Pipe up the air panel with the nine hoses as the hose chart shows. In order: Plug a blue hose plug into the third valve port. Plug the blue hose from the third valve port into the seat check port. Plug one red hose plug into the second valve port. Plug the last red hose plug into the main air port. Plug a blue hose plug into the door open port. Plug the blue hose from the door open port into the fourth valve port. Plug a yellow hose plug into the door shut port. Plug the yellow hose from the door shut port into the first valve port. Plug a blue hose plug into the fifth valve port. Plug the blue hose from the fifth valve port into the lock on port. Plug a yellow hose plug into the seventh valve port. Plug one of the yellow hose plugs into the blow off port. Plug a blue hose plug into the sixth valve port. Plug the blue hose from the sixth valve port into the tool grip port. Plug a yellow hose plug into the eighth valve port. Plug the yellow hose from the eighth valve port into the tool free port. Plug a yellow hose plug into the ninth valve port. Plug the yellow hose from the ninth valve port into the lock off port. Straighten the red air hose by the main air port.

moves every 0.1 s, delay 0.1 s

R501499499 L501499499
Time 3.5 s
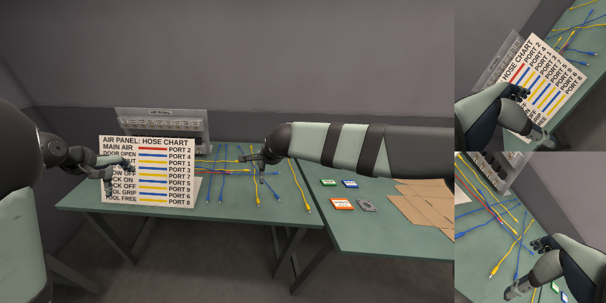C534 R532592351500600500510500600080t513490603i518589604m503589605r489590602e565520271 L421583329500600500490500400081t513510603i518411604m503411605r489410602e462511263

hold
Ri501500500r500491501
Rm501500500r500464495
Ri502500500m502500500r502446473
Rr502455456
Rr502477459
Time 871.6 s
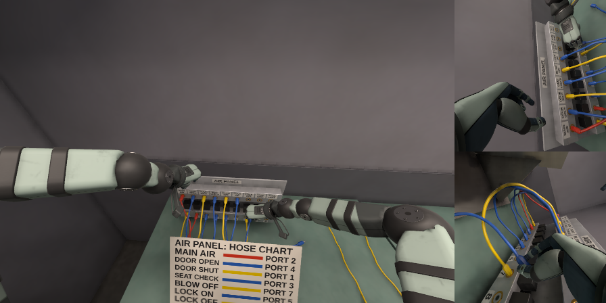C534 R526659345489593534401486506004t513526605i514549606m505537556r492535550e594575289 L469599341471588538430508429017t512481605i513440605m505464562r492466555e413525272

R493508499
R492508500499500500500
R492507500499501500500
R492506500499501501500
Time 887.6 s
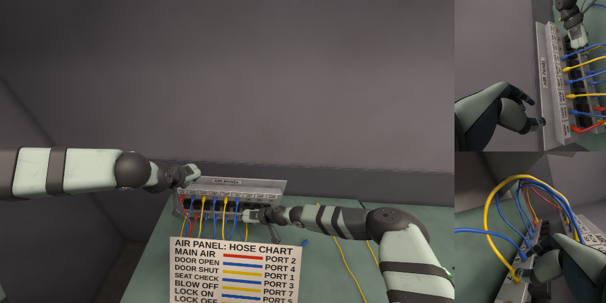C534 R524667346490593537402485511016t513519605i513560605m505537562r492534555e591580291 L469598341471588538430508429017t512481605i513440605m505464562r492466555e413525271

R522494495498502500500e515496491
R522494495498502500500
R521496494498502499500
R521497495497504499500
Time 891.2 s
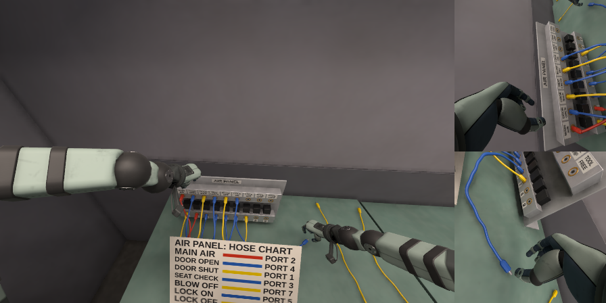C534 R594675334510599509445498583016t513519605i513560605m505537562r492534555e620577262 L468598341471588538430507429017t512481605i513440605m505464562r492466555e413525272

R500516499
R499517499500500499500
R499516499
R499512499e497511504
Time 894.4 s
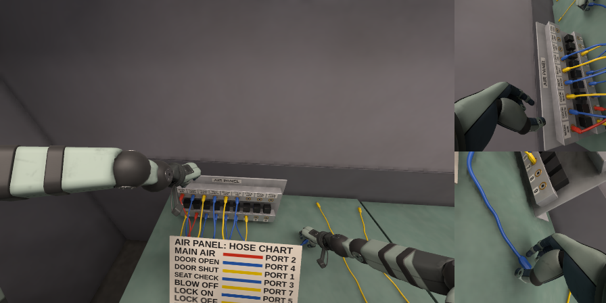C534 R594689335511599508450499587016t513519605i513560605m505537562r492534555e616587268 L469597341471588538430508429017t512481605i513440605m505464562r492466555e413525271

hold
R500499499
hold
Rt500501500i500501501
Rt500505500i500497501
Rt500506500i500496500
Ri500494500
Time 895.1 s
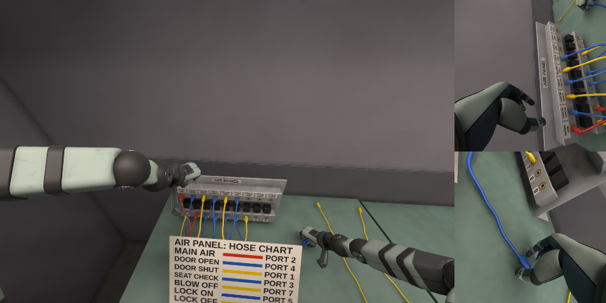C534 R594689335511599508450499587014t513521605i513560606m505537562r492534555e616587268 L468597341471588538430507429017t512481605i513440605m505464562r492466555e413525271

Rt500505500i500493500
Rt500505500
Rt500505500i501494500
Rt500505500i501493500
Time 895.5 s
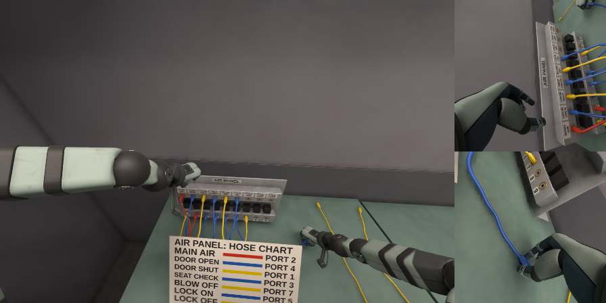C534 R594689335511599508450499587004t513527605i513552606m505537562r492534555e616587268 L468597341471588538430507429017t512481605i513440605m505464562r492466555e413525271

Rt500502500
Rt500505498i500494498
Rt501510496i501491496m500500498r500500498
Rt501513495i502489495m500500497
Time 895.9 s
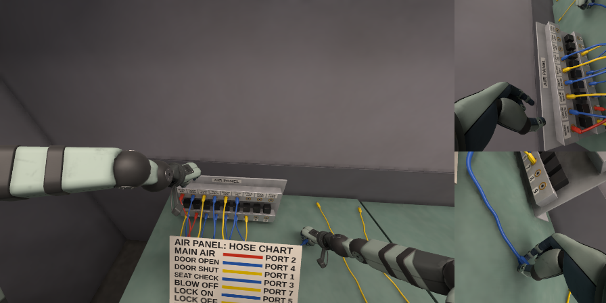C534 R594689335511599508450499587003t513528605i513550606m505537562r492534555e616587268 L469597341471588538430507429017t512481605i513440605m505464562r492466555e413525271

Rt501512496r500500497
Rt501512496i502488496m500500497
Rm500500497r500500498
Rr500500498
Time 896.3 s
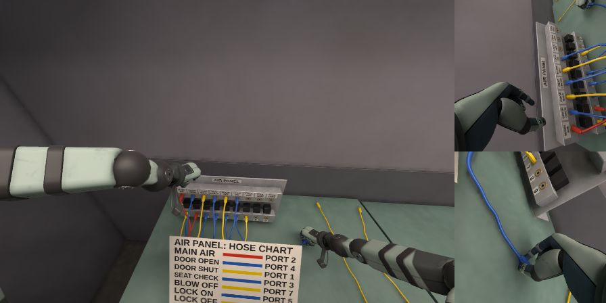C534 R594689335511599508450499587002t513529604i513550606m505537559r492534552e616587268 L468597341471588538430507429017t512481605i513440605m505464562r492466555e413525271

hold
Rt501511497m500500497r500500498
hold
Rr500501498
Rm500500498r500501498
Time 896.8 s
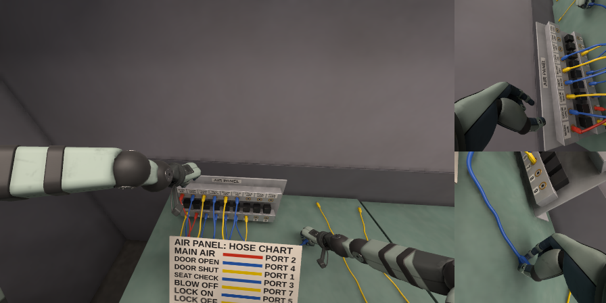C534 R594689335511599508450499587002t513528605i513550606m506537555r492534550e616587268 L468597341471588538430507429017t512481605i513440605m505464562r492466555e413525271

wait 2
Rm500501499r500501499
hold
R499498499
R499497499
hold
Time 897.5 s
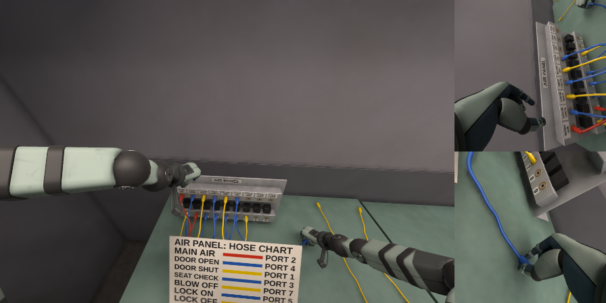C534 R594689335511599508450499587003t513528605i513550606m506538553r492536547e616586268 L468597341471588538430507429017t512481605i513440605m505464562r492466555e413525271

hold
hold
R500496499501500500500
R499492499501499499500
R499488499501498499500
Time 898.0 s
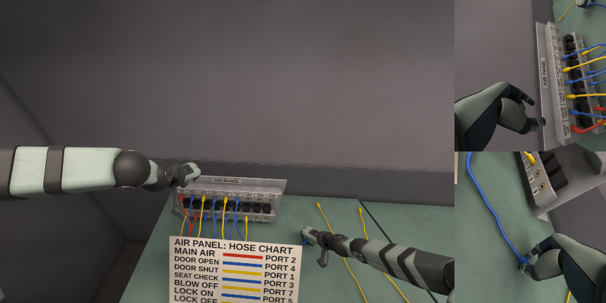C534 R594688335511599508450498587003t513528605i513550606m506538553r492536547e616586268 L468597341471588538430507429017t512481605i513440605m505464562r492466555e413525271

R498486499502497499500
R498482499502497499500
R497479500502496498500
R496479500502496498500
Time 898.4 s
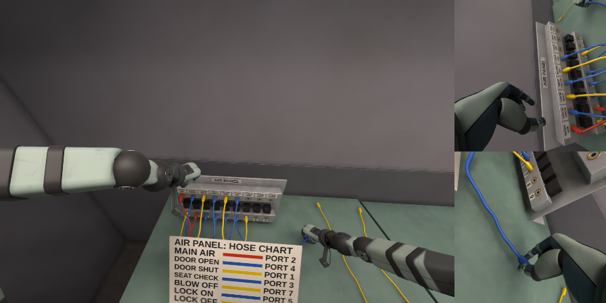C534 R593683335512599511447497585003t513528605i513550606m506538553r492536547e618582266 L468597341471588538430507429017t512481605i513440605m505464562r492466555e413525271

R495479500502495498500
R494480500503495498500
R493480500503494498500
R491480500503494499500
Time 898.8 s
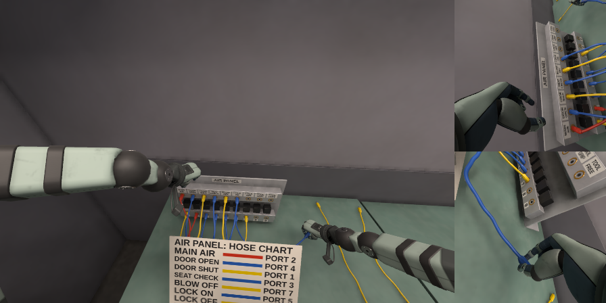C534 R591673336514598516440496580003t513528605i513550606m506538553r492536547e620576263 L468597341471588538430507429017t512481605i513440605m505464562r492466555e413525271

R490479501502494499500
R489480501502493499500
R487480501503493498500
R486481501503494498500e501494498
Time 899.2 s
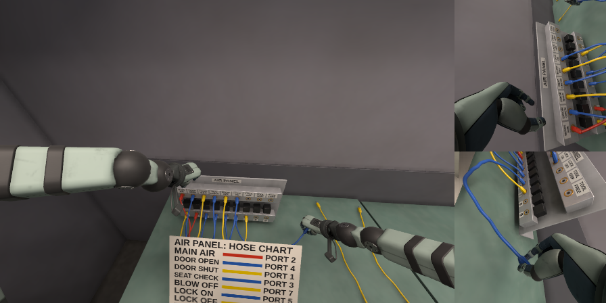C534 R588666336514597520434494575003t513528605i513550606m506538553r492536547e620573261 L468597341471588538430507429017t512481605i513440605m505464562r492466555e413525271

R485481501503494498500
R485482501503493499500
R484483502503493499500
R483484503503494499500
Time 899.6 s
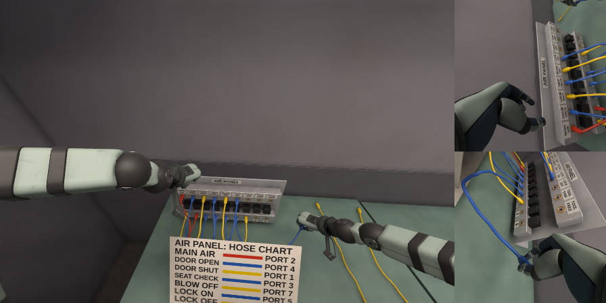C534 R582659337514595526427492568003t513528605i513550606m506538553r492536547e621571260 L468598341471588538430507429017t512481605i513440605m505464562r492466555e413525272

R483485502503494498500
R484486502503493498500
R484486501502493499500
R485488501501493500500
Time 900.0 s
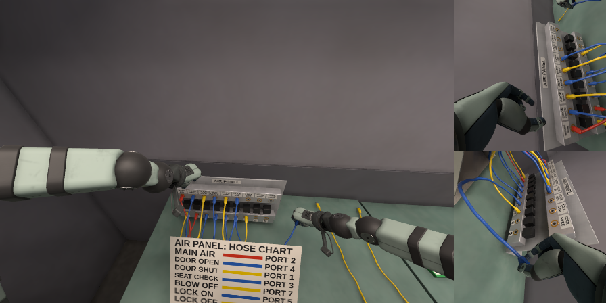C534 R575653339514594532420491560003t513528605i513550606m506538553r492536547e620568261 L468598341471588538430507429017t512481605i513440605m505464562r492466555e413525272

R485489501501493500500
R485490501500493501500
R484489501500493501500
R484489502500493501500
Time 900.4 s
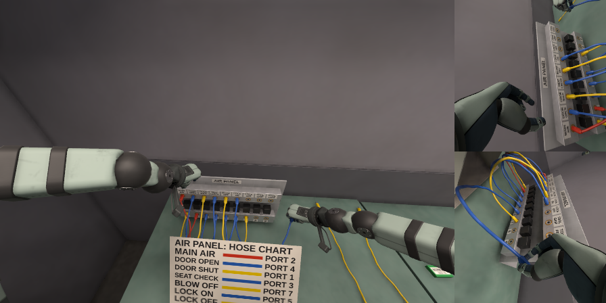C534 R569649340510594534415491551003t513528605i513550606m506538553r492536547e618565263 L468598341471588538430507429017t512481605i513440605m505464562r492466555e413525272

R483490501500493501500
R483490501500493501500
R483490501500493500500
R483491501500493500500
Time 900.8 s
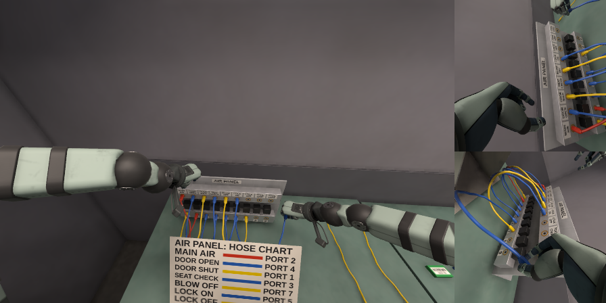C534 R562645341505594534410490542003t513528605i513550606m506538553r492536547e616563266 L469598341471588538430507429017t512481605i513440605m505464562r492466555e413525272

R483493502500492501500
R483494502500492501500
R483494502500493501500t503512496i502489496e492501509
R483495502500493501500
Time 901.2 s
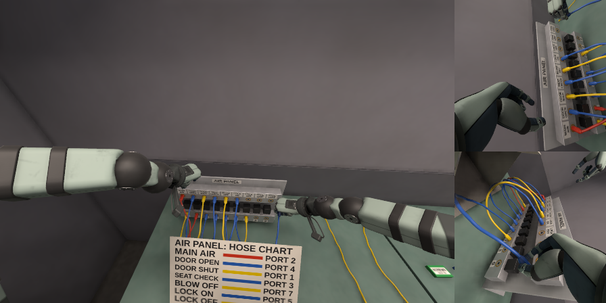C534 R555642342501594535406489532003t513528605i513550606m506538553r492536547e613561270 L469598341471588538430507429017t512481605i513440605m505464562r492466555e413525272

R484496501500493501500
R484497502500493500500
R485499502500493500500
R485500503500493500500
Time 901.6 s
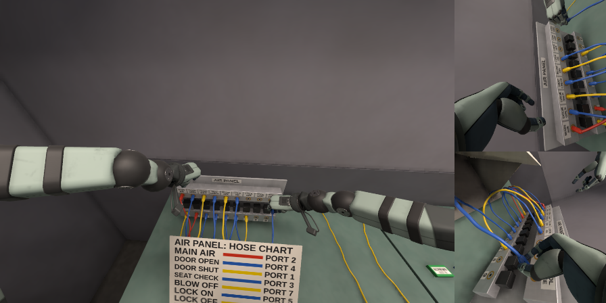C534 R548639343496594534403488522003t514529605i514550606m506538553r492536547e609560273 L469597341471588538430508429017t512481605i513440605m505464562r492466555e413525271

R484501504500492500500
R484501505500492500500
R485501504499493500500
R488502503499494500500t500512496
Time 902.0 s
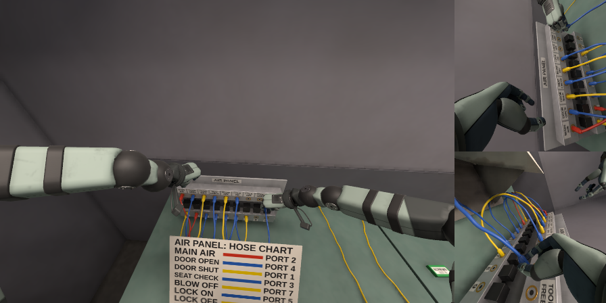C534 R541640345492594533401488510003t514529605i514550606m506538553r492536547e603560280 L469597341471588538430507429017t512481605i513440605m505464562r492466555e413525271

R490502503500495501500
R493502502500496501500
R495501501
R497500500500499500500
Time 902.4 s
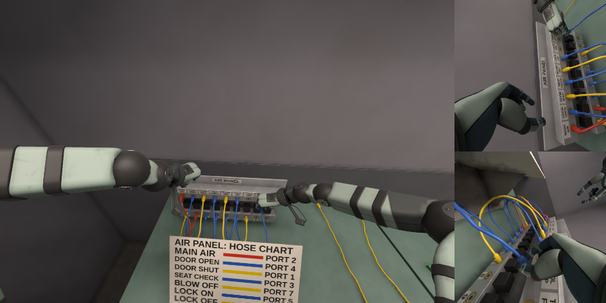C534 R537641346489594532401488504002t513529604i514550606m506538553r492536547e600561282 L469597341471588538430508429017t512481605i513440605m505464562r492466555e413525271

hold
R500499499
R500499499
hold
R500499500501501499500
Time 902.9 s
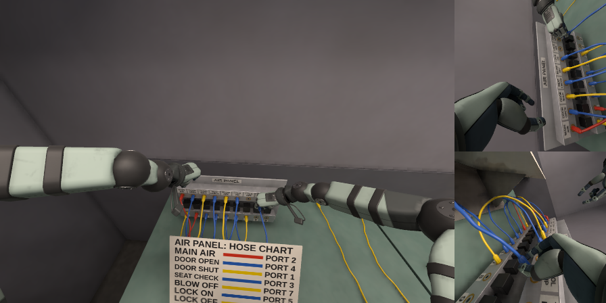C534 R536641347489594531401488503002t513529604i514550606m506538553r492536547e600561283 L469597341471588538430508429017t512481605i513440605m505464562r492466555e413525271

R501498500502502499500
R501497500503503500500t502511497
R501497500503503500500
R502498500502503500500
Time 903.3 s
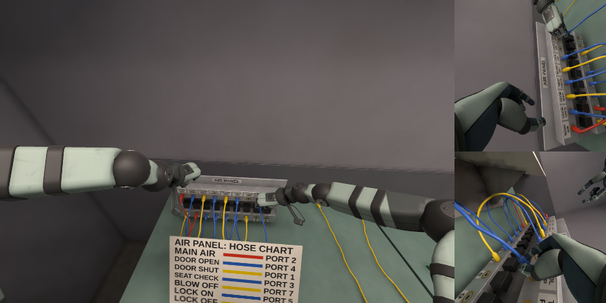C534 R537641347491593534401488505003t513529605i514550606m506538553r492536547e600561282 L469597341471588538430508429017t512481605i513440605m505464562r492466555e413525271

R501498500502502500500
R500498501
R500499501
R500499501
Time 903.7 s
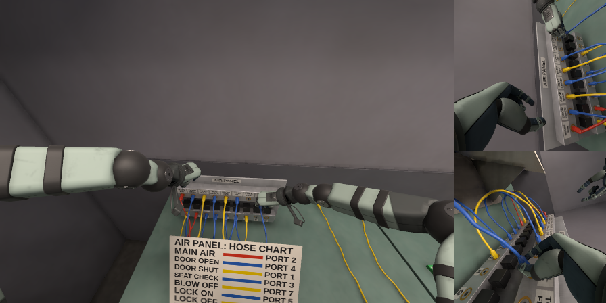C534 R537640348491593537401488507003t513528605i514550606m506538553r492536547e601561282 L469597341471588538430508429017t512481605i513440605m505464562r492466555e413525271

hold
R500499500
R500499501
R500499501
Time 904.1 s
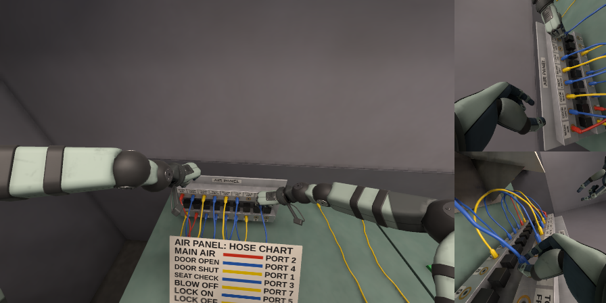C534 R537640349491593537401488507003t513528605i514550606m506538553r492536547e601561282 L469597341471588538430508429017t512481605i513440605m505464562r492466555e413525271

R500499501
hold
hold
hold
hold
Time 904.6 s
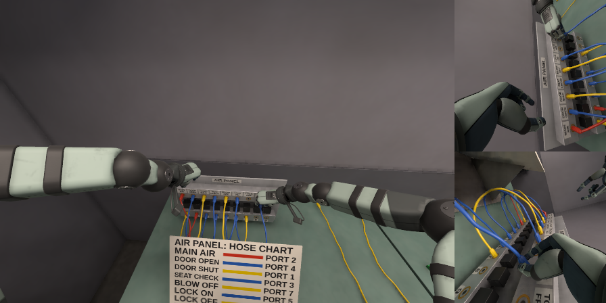C534 R537640349491593537401488507003t514528605i514550606m506538553r492536547e600561282 L469597341471588538430508429017t512481605i513440605m505464562r492466555e413525271

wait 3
R501499500501500500500
R500499500503500499500
R500498499505500499500
R500498500505500499500
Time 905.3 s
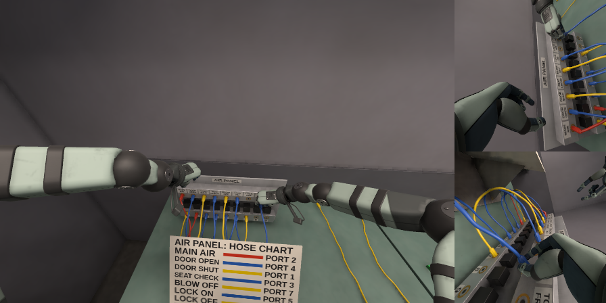C534 R537640350492592539401489507003t514528605i514550606m506538553r492536547e601561282 L469597341471588538430508429017t512481605i513440605m505464562r492466555e413525271

R500498500505500500500
R500498499505500500500
R500498499505499499500
R500499499505499499500
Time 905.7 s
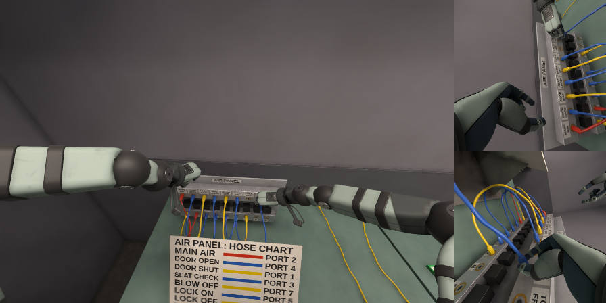C534 R537639350492589545401488506003t514528605i514550606m506538553r492536547e602561281 L469597341471588538430508429017t512481605i513440605m505464562r492466555e413525271

R499498500505500499500e503504499
R499498500505500499500
R500498499504499500500
hold
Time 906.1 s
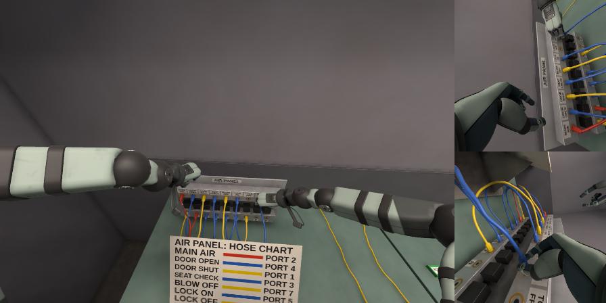C534 R537639350493586550401490504003t515528605i514550606m506538553r492536547e603561280 L469597341471588538430508429017t512481605i513440605m505464562r492466555e413525271

R500499500501500500500
hold
hold
hold
